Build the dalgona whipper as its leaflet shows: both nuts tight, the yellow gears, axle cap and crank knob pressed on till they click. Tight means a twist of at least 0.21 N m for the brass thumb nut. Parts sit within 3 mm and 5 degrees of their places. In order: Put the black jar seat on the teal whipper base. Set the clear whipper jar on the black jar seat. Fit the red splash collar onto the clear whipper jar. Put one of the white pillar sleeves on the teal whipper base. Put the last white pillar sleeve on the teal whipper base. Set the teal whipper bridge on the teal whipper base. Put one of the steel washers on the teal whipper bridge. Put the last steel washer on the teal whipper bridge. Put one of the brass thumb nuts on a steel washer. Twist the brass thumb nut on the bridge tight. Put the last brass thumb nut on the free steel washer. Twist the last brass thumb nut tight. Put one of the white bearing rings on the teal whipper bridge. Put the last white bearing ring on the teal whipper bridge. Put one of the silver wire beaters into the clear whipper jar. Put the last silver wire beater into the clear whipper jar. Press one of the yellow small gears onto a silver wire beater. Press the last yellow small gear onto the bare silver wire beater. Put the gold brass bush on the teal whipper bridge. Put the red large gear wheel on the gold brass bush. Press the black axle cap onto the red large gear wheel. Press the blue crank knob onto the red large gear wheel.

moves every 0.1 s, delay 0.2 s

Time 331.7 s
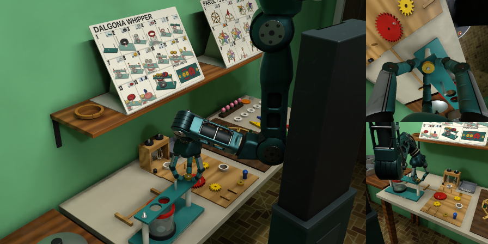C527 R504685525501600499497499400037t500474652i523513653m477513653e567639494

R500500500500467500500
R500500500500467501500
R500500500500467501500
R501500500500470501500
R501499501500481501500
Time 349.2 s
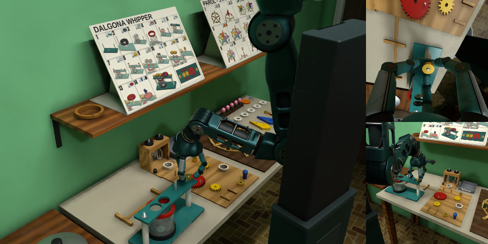C527 R504685525501600500567499426037t500473652i523514652m477513652e577637488

Rt500502500i498499500m502499500
Rt500504500i496498500m504497500
hold
Rt500504500i496498500m505497500
Rt500504501i496498501m500500499
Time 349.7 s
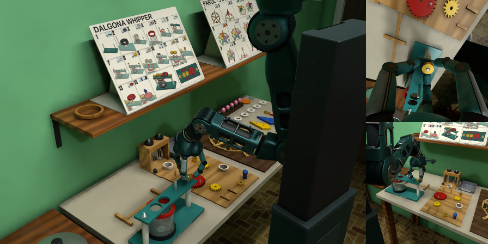C527 R504685525501600500569500428032t500476652i521512652m479512653e577637488

Ri496498500m500500499
Rt500504500i500500499
Rt500506500i501500500
Ri501500500
Rt500501500i499500500
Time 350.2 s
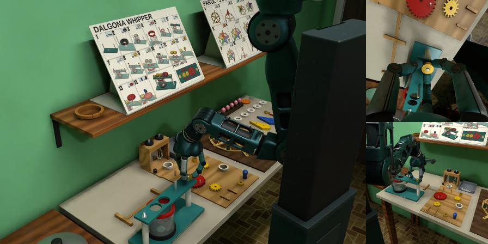C527 R504685525501600500569500428026t500482653i519511652m479512652e577637488

Rt500504497i493496497m507496497
Rt500508495i488493494m512493494
R500500500500501500500t500509495i488493494m513493494
R500500500500508500500t500508496i490494495m511494495
R500500499500515500500
R500499499500519500500
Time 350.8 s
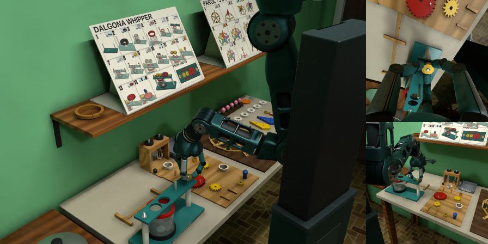C527 R504685525501600500566500424022t500484652i517510652m480511652e577637488

R500499500500519500500t500508496i489494495m512493495
R500499500500519500500t500510496i487493494m513492494
R500499500500519500500t500508496i489494495m512493495
R500499500500519499500i490494495m511494495
R500499500500519499500i489494495m511493495
